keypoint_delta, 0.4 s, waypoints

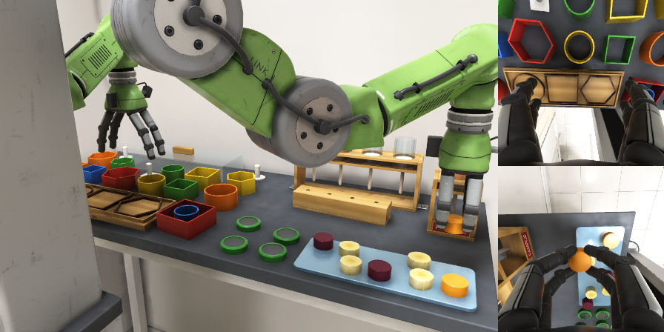R 324 292 588, 1 100 0, -44 1 -90, 8, tips 19 -12 145, 18 12 145, -18 14 146, -18 -15 146. L -282 249 907, 0 100 0, 90 0 -44, 126, tips 18 74 147, 18 -74 147, -18 -74 147, -18 74 147. Base. Camera 387, -1 31 95, 100 2 0

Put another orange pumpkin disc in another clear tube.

R477430637495500492503500507t500503499i500496498m500493498r500506497 L500500501 B500500500
